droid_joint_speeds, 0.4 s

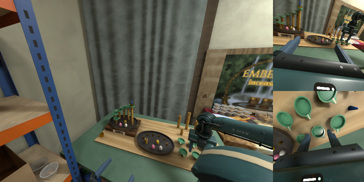R joints 88 123 -101 118 -95 77 -113, 190 -543 58, 1 0 -100, -95 -32 0, 54. L joints 28 22 -73 112 155 7 58, 344 -156 111, 33 -94 7, -94 -34 0, 110. Torso joints 354. Base. Head -38 18. Camera 103 -57 526, 75 -58 -31, -61 -79 0

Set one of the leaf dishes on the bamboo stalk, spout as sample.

[0.06, -0.04, -0.13, -0.05, -0.06, -0.07, 0.00, 0.51, 0.00, 0.00, 0.00, -0.01, -0.06, 0.00, 0.06, 0.00, 0.003, 0.000, 0.000, 0.000, 0.00, 0.00]
